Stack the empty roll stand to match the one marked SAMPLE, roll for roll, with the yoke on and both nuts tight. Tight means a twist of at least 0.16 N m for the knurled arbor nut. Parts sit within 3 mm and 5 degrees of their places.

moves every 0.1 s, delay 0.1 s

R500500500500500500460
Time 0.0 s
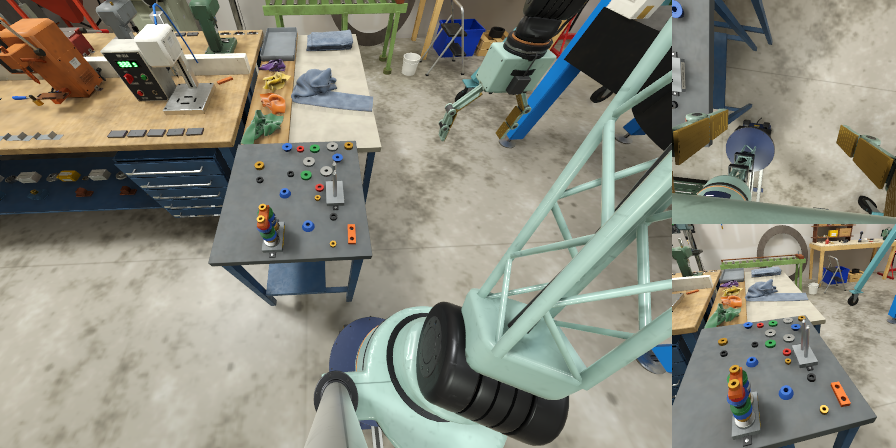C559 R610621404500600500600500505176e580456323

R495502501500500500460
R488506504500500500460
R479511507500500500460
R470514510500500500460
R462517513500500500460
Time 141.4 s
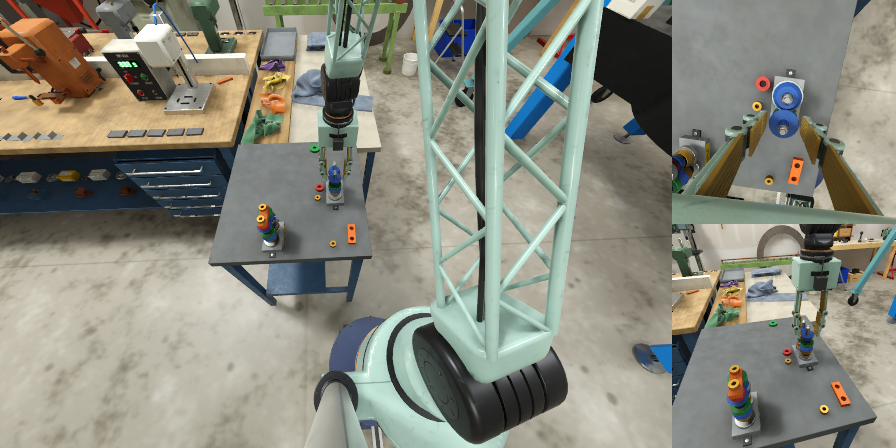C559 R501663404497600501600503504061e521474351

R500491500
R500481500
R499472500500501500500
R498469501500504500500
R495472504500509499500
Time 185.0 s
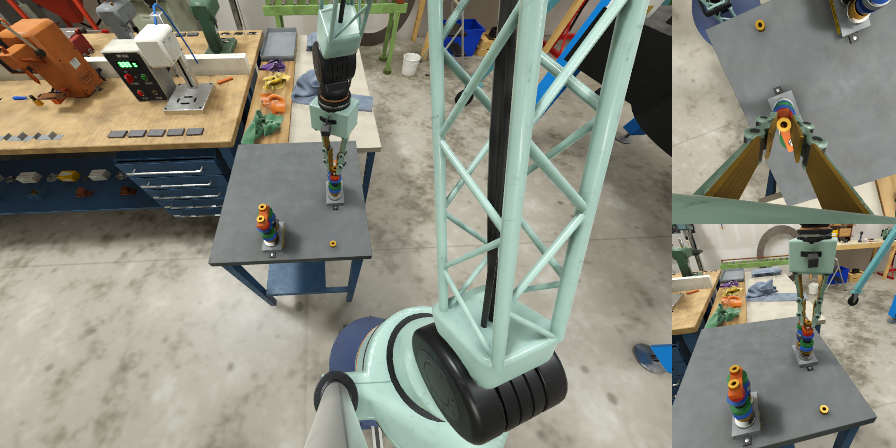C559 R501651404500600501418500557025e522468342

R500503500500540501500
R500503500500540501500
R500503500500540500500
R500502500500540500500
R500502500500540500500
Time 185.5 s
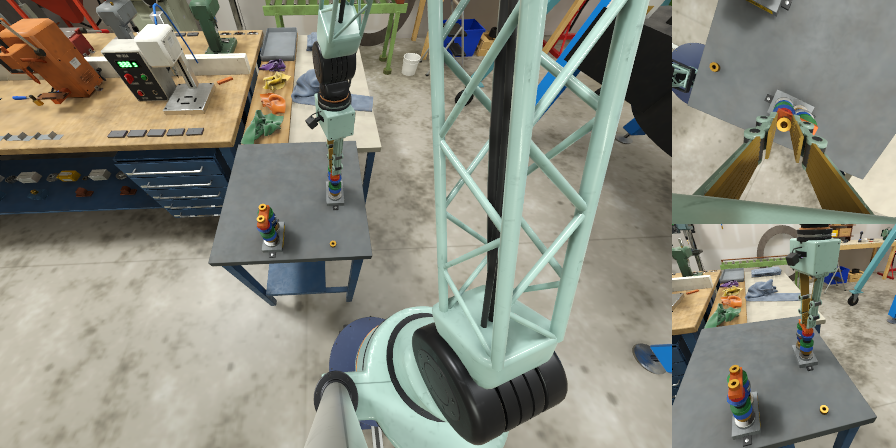C559 R501651404500600501474499596025e522468342

R500502500500540501500
R500502500500540500500
R500502500499540500500
R500502499499540500500
R500502499500540501500
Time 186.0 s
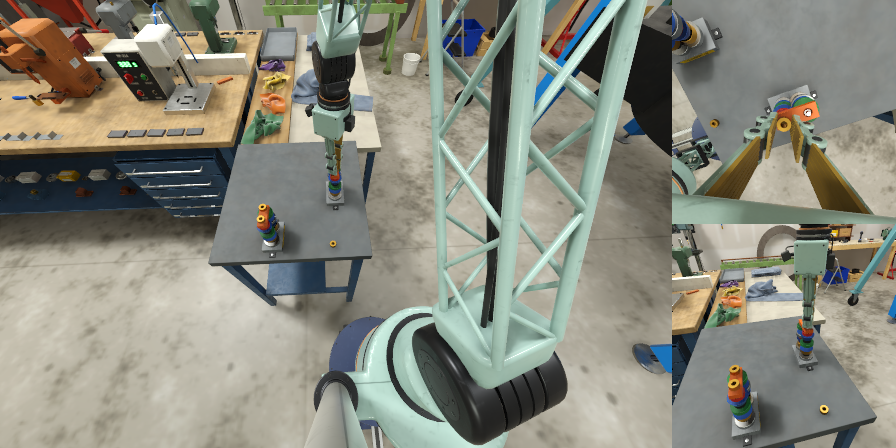C559 R501651404501600500548500588025e522468342

R500502499500541501500
R500502499500541500500
R500502499499540500500
R500502499499540501500
R500502499499540501500
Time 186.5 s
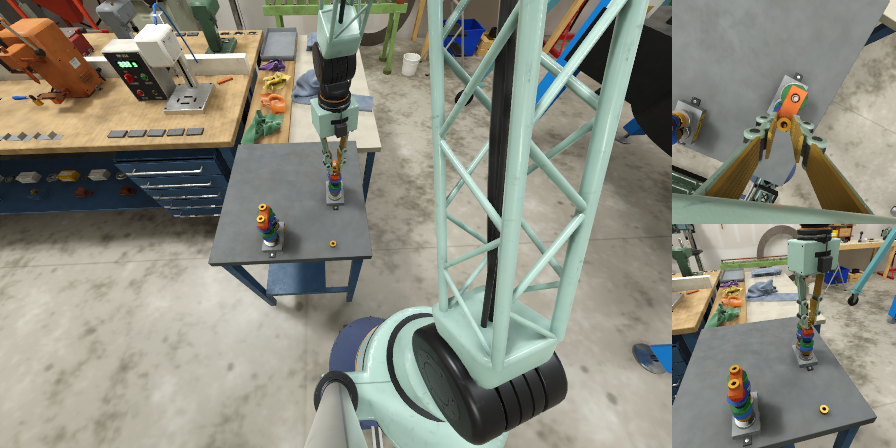C559 R501651404500600501596500529025e522468342

R500502499500540500500
R499502499500540500500
R499502499499540500500
R499502499499540501500
R500502499500540501500
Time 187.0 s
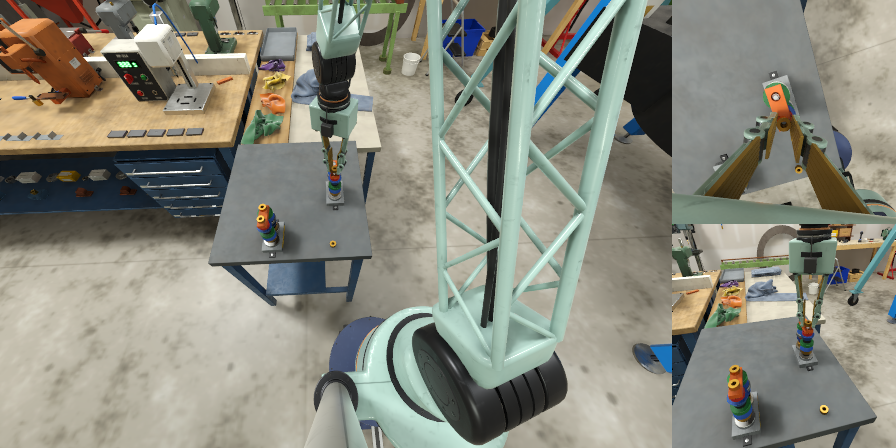C559 R501651404500600500585500447025e522468342

R500502499500540500500
R499502499499540500500
R499502499500540501500
R499502499500541501500
R499501500500540501500
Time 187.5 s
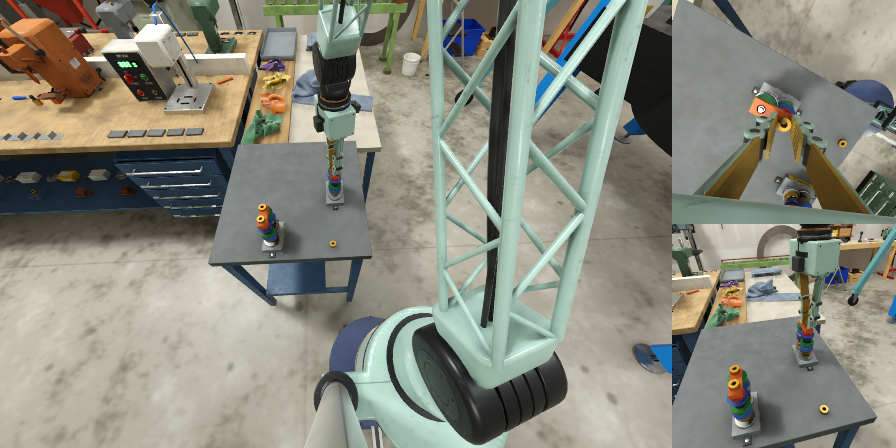C559 R501651404500600501531500405025e522468342

R499501500500540501500
R499501500500540501500
R499501500500540500500
R499501500500540500500
R499501500500540501500
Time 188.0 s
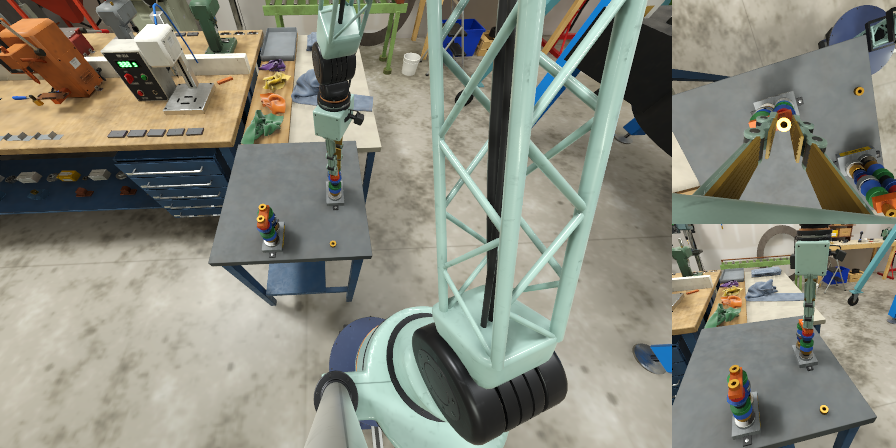C559 R501651404501600500449500414025e521468342

R499501500500540501500
R499501500500535501500
R499501500500520500500
hold
hold
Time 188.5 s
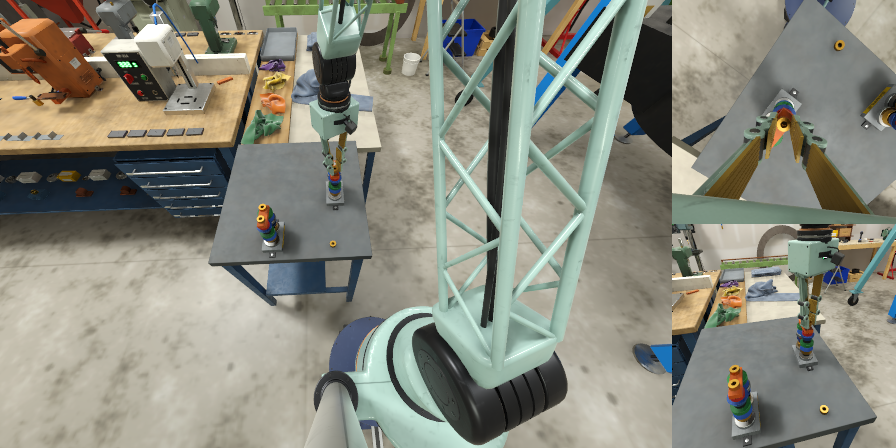C559 R501652404500600500415500448025e521468342

R499501500500500501515
R499501500500500500507
hold
hold
R501500500500499501500
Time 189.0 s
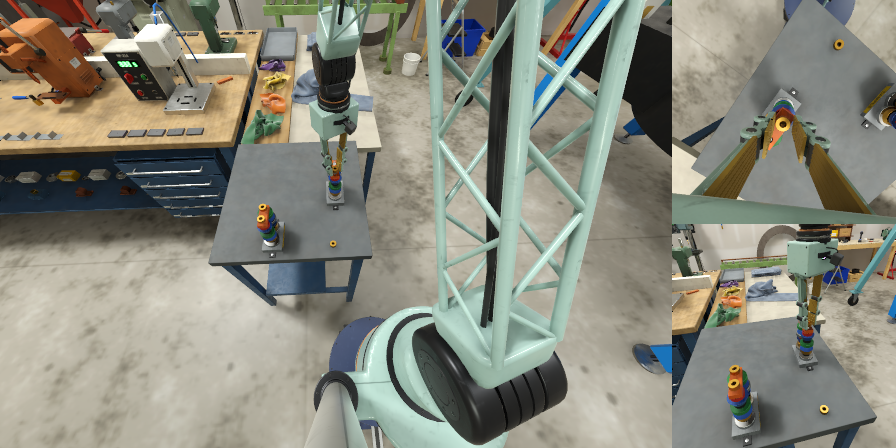C559 R501652404500600500415500448032e521468342

R500500500500487501500
R500500500500471500500
R500500500500462500500
R500500500500460500500
R500500501500460500500
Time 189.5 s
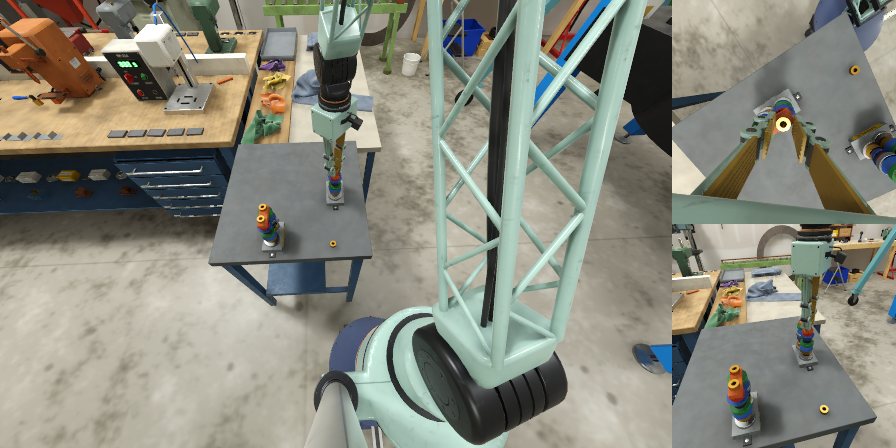C559 R501652404499600500446500416032e522468343

R500500500500461500500
R500500500500461500500
R500500500500460500500
R500500500500460500500
R500500500500460500500
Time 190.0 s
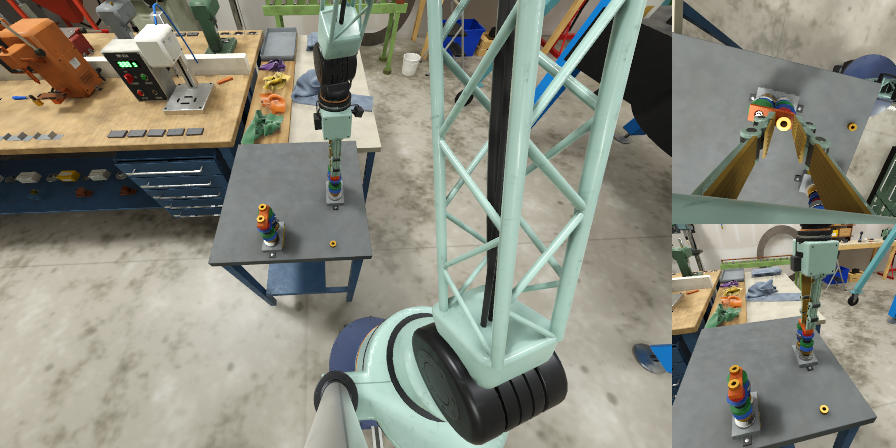C559 R501652404500600500529500404032e522468343

R500500500500461500500
R500500500500461500500
R500500500500460500500
R500500500501460500500
R500500500501461500500
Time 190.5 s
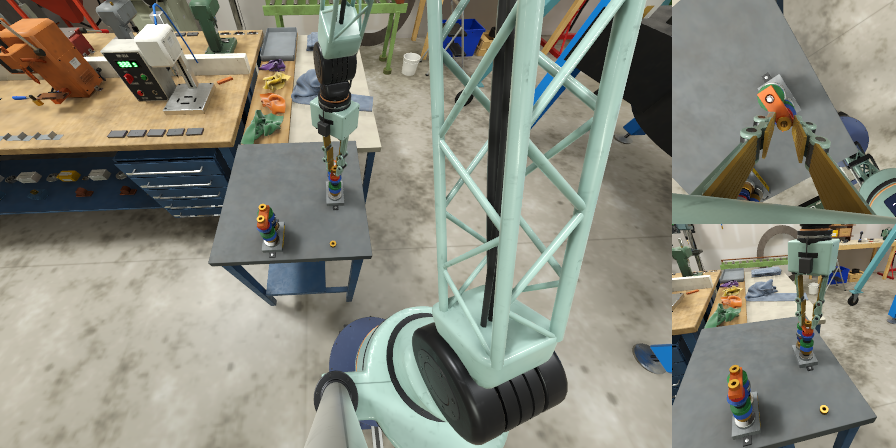C559 R501652404500600500584500445032e522468343

R500500500500461500500
R500500500500460499500
R500500500500460499500
R500500500500461500500
R500500501500461500500
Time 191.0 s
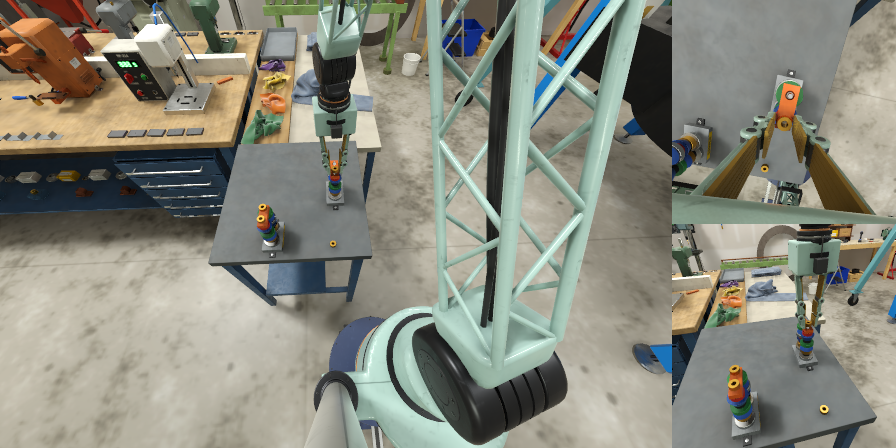C559 R501652404500600500598500520032e522468343

R500500500500460500500
R500500499500460500500
R501500500500461500500
R500500501500461500500
R500500500500460500500
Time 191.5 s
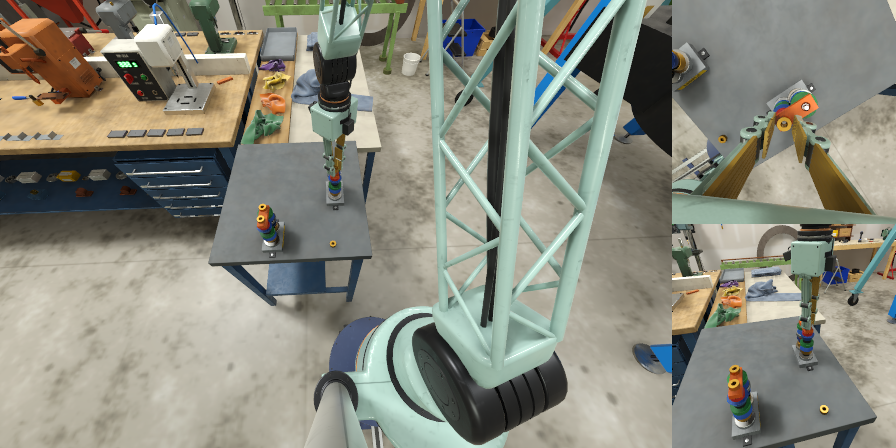C559 R501652404500600500556500583032e522468343

R500500500500460500500
R500500500500461500500
R500500500500461500500
R500500500500460500500
R500500500500460500500
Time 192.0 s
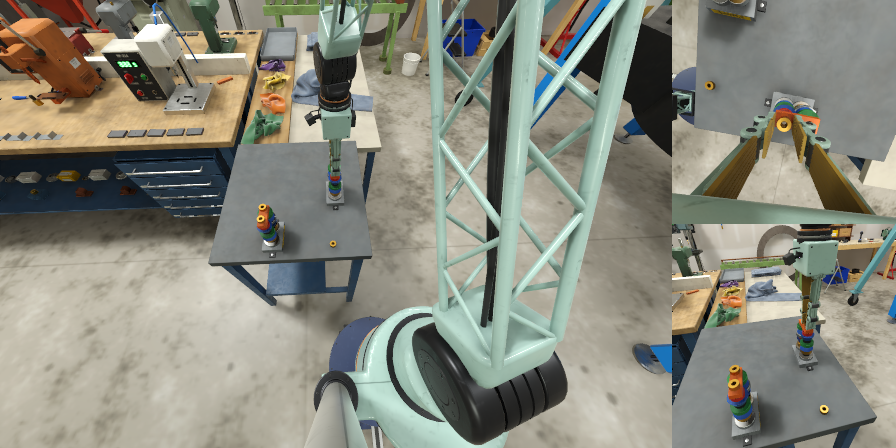C559 R501652404500600500482500598032e522468343

R500500500500461500500
R500500500500461500500
R500500500500460500500
R500500500500460500500
R500500500501461500500
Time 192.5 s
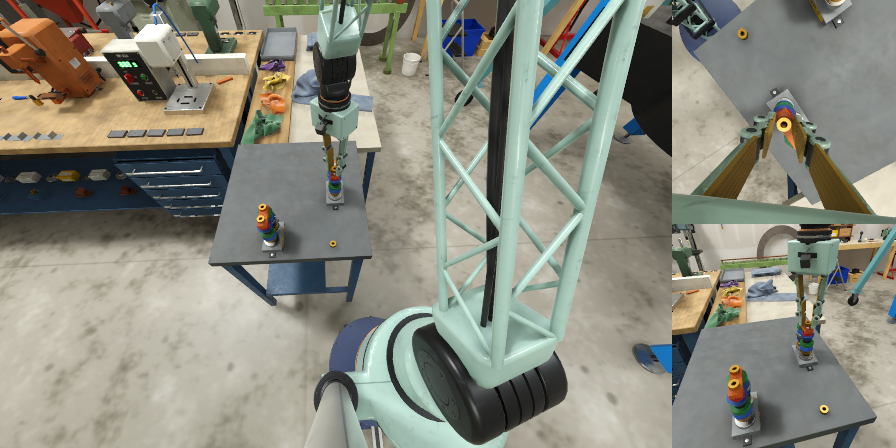C559 R501652404500600500418500557032e522468343

R500500500501473500500
R500500500500489500500
R500500500
R500500500500501500468
hold
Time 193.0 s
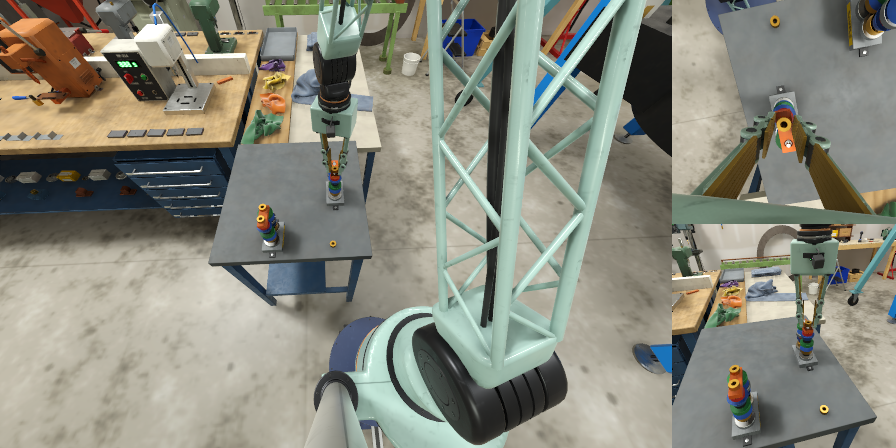C559 R501652404500600500404500528032e522468343

hold
hold
hold
R500500500500512500500
R500500500500529500500
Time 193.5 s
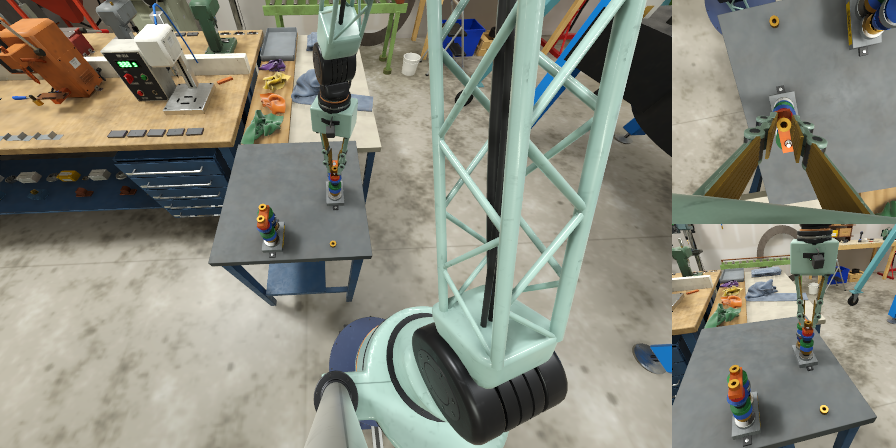C559 R501652404500600500405500531025e522468343

R500500500500538500500
R500500500500540500500
R500500500500540500500
R500500500500539501500
R500500500500539501500
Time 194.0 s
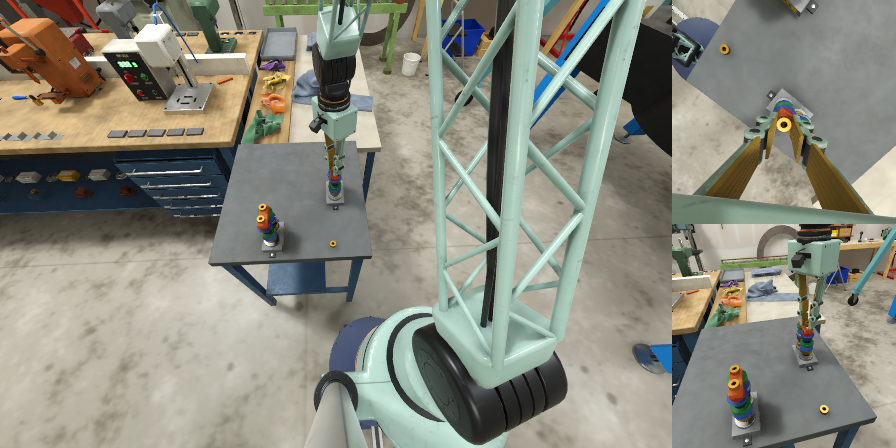C559 R501652404500600500450500587025e521468343

R500500500500540500500
R500500500500539499500
R500500500500539500500
R500499500500540501500
R500499500500540501500
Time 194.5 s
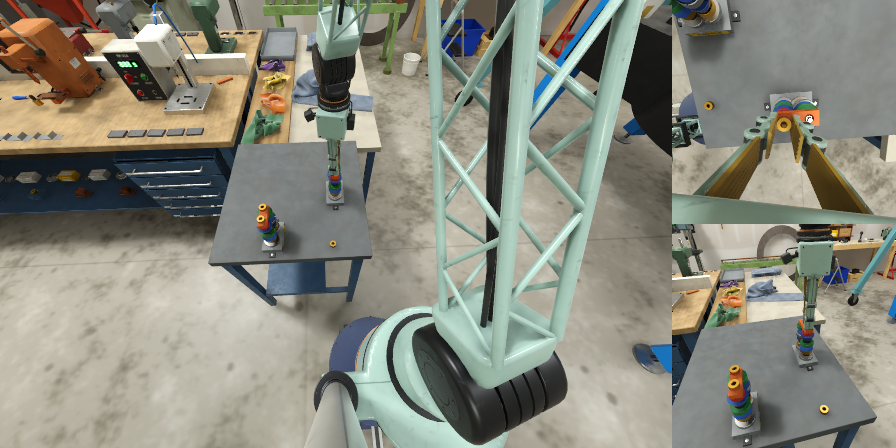C559 R501652404500600500525500597025e521468343

R500500500500539500500
R500500500499539500500
R500499500499540500500
R500499499500540500500
R500499499501539501500
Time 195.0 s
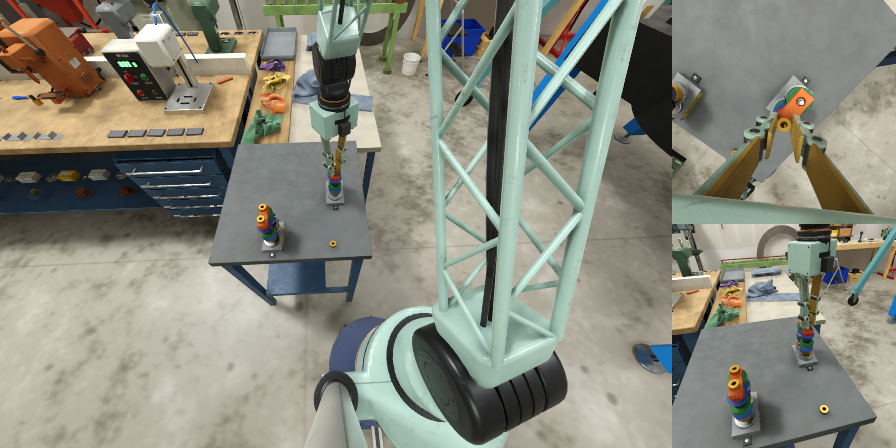C559 R501652404501600500586500551025e522468343

R500499499500539501500
R500499500499540500500
R499499500499540500500
R499499499500539500500
R499499500500539500500
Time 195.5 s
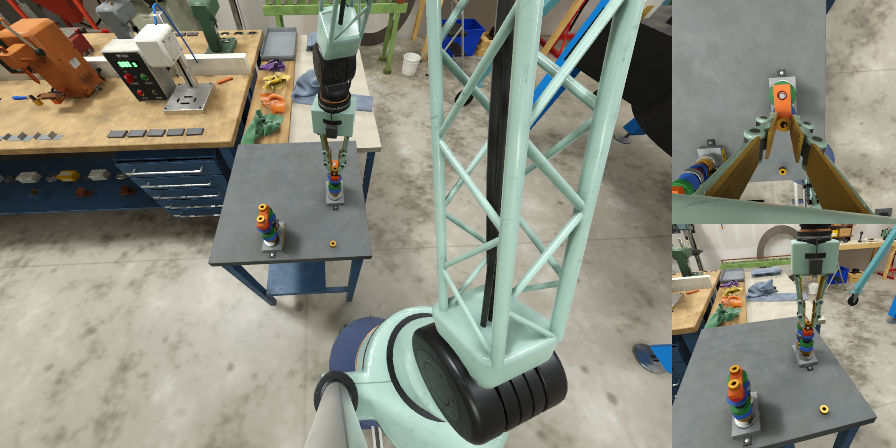C559 R501652404500600500597500477024e521468343

R500499500500540501500
R500499500500540501500
R499499500500539500500
R499499500500539500500
R499499500500539501500
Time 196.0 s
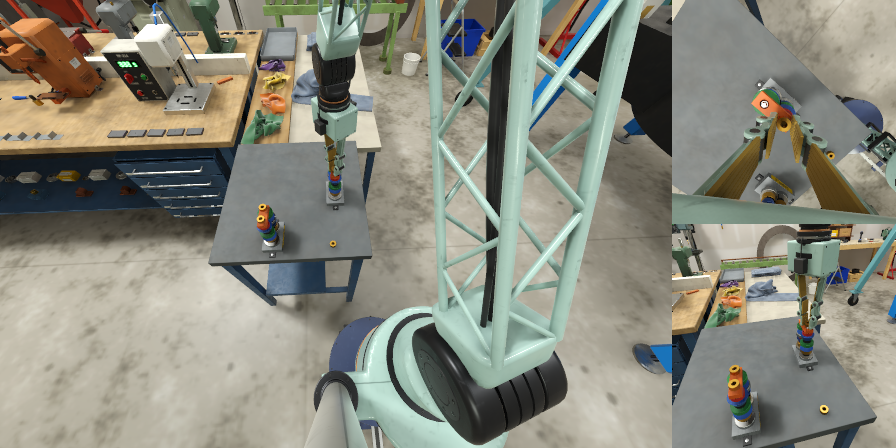C559 R501652404501600500553500415024e521468343

R499499500500540501500
R499499500500540501500
R499499500500539500500
R499499500500539501500
R499499500500540501500
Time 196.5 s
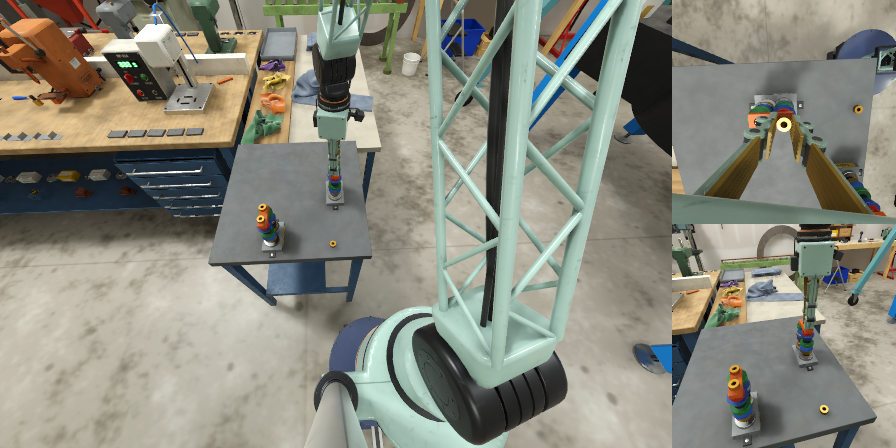C559 R501652404500600500479500402024e521468343

R499499500500540501500
R499499500500539500500
R499499500500539500500
R499499500500529500500
R499498500500512500500
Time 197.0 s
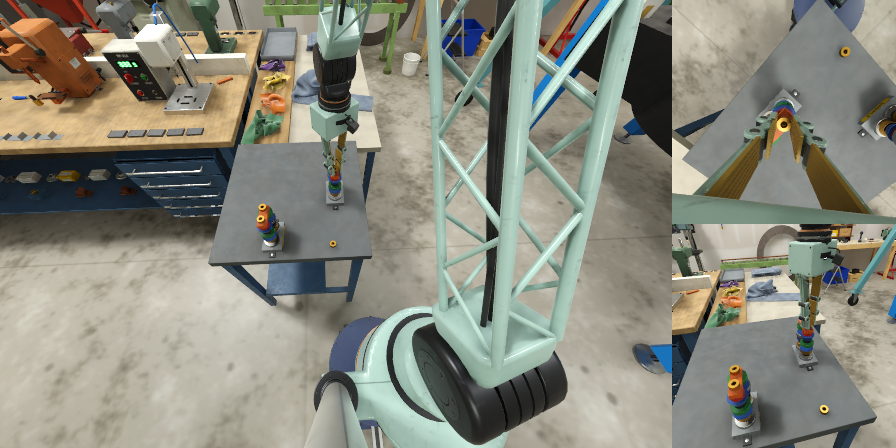C559 R501652404500600500418500443024e521468343

hold
hold
R499498500500499500515
R499498500500499501507
hold
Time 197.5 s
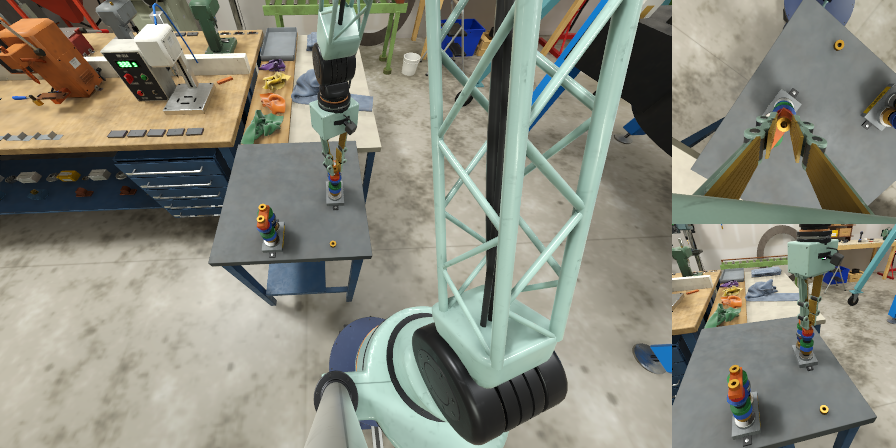C559 R501652404500600500415500448024e521468343

hold
R500500500500496500500
R501501500500481500500
R501501500500466500500
R500500500500461500500
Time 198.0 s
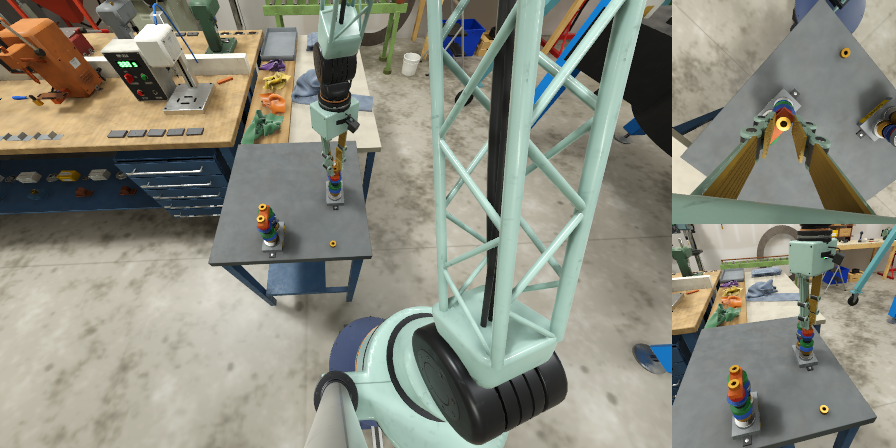C559 R501652404499600500427499432032e522468343

R500500500500460500500
R500500500500460500500
R500500500500460500500
R500500500500460500500
R500500500501461500500
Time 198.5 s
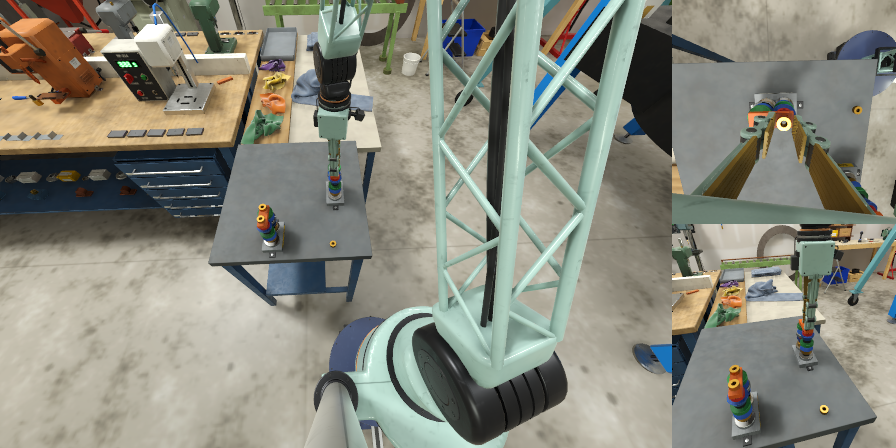C559 R501652404500600500504500400032e522468343

R500500500501461500500
R500499499500460500500
R500500500500461500500
R500500500500461500500
R500500500500460500500
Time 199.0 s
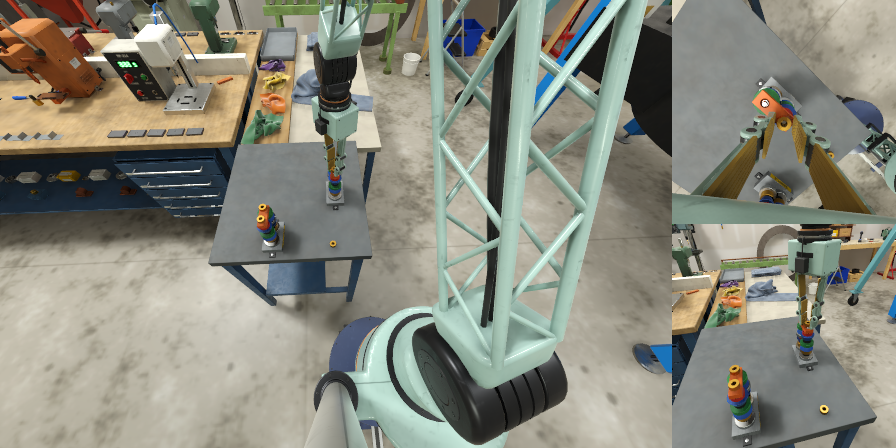C559 R501652404500600500573500431032e522468343

R500500500500460500500
R500500500500461499500
R500500500500461499500
R500500500500461500500
R500500501500461500500
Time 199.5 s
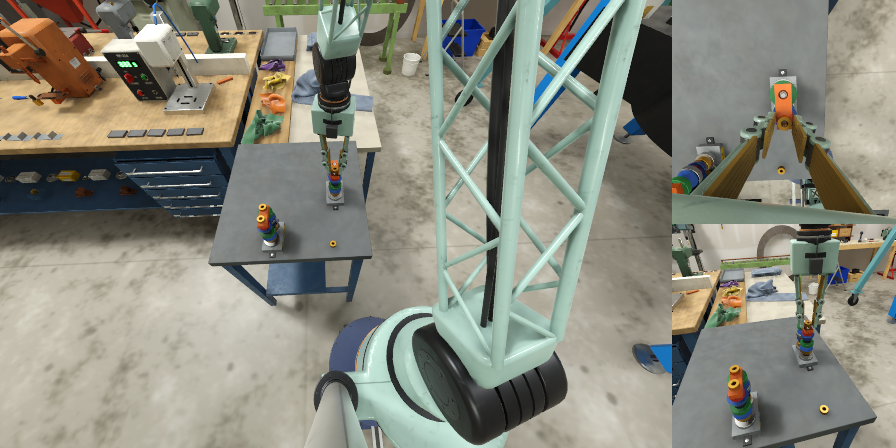C559 R501652404500600500600500494032e522468343

R500500500500460500500
R500500500500460500500
R500500500500461500500
R500500500500461500500
R500500500500461500500
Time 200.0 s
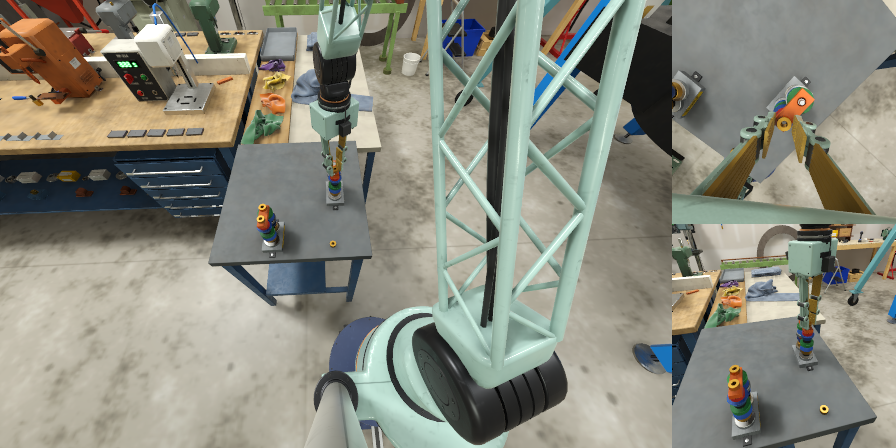C559 R501652404500600500576500566032e522468343

R500500500500460500500
R500500500500460500500
R500500500500461500500
R500500500500461500500
R500500500500461500500
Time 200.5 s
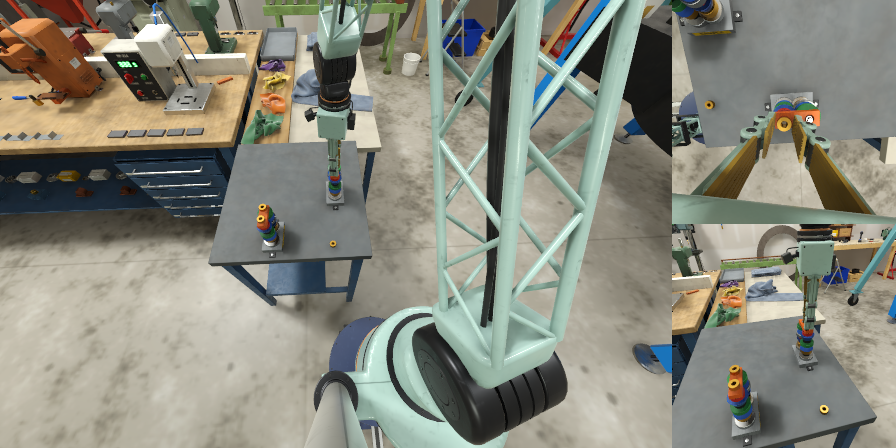C559 R501652404500600500508500600032e522468343

R500500500500461500500
R500500500500460500500
R500500500500460500500
R500500500500461500500
R500500500500461500500
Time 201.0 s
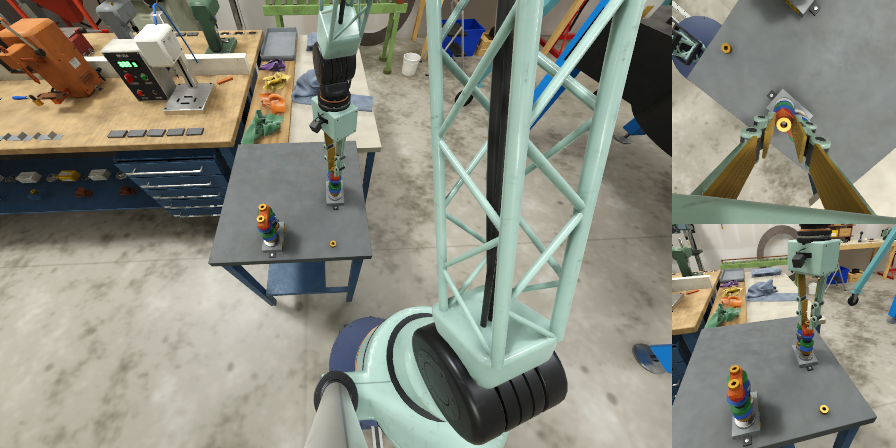C559 R501652404500600500430500572032e522468343

R500500500500461500500
R500500500500463500500
R500500500500478500500
R500500500500493500500
hold
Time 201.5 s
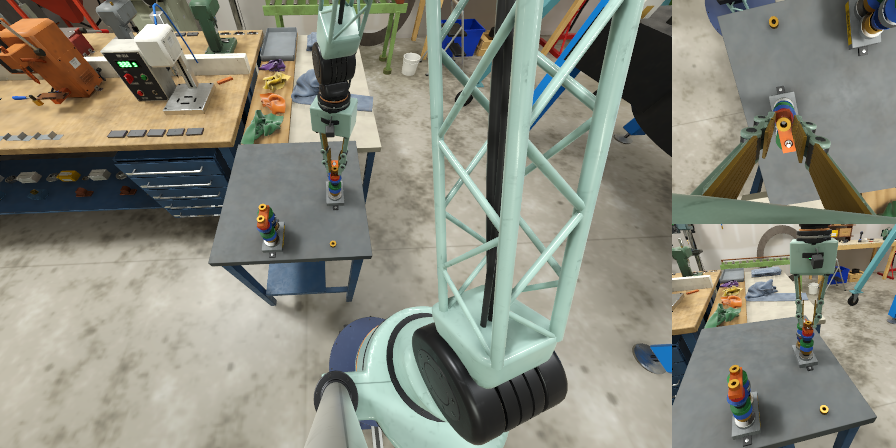C559 R501652404500600500404500528032e521468343

R500500500500501501468
hold
R500500500500500500500
R500500500
hold
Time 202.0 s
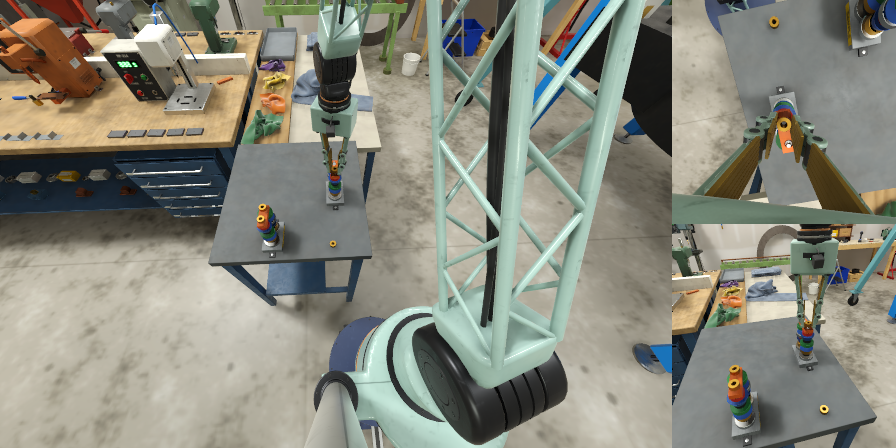C559 R501652404500600500404500528025e522468343

hold
R500500500500503500500
R500500500500517500500
R500500500500532500500
R500500500500539500500
R500500500500540500500
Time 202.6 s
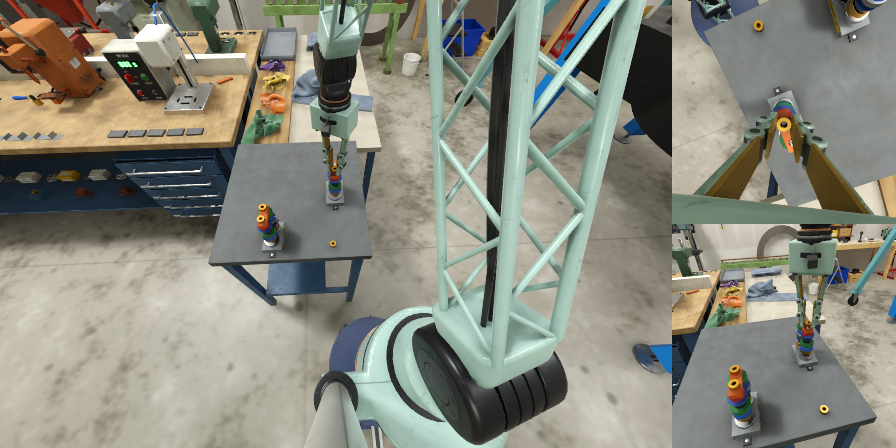C559 R501652404500600500419500559025e522468343

R500500500500540500500
R500500500500539500500
R500500500500539500500
R500500500500540500500
R500500500500540500500
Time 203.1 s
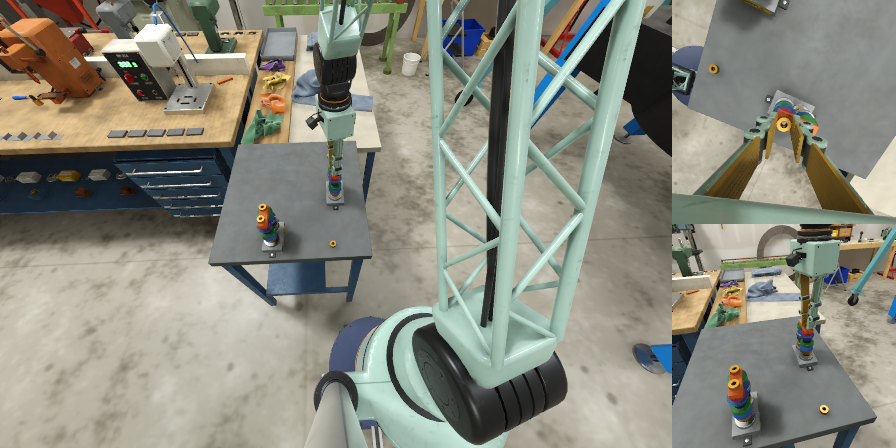C559 R501652404500600500476500597025e522468343

R500500500500539500500
R500500500500539500500
R500500500500540500500
R500500500500540500500
R500499500500539500500
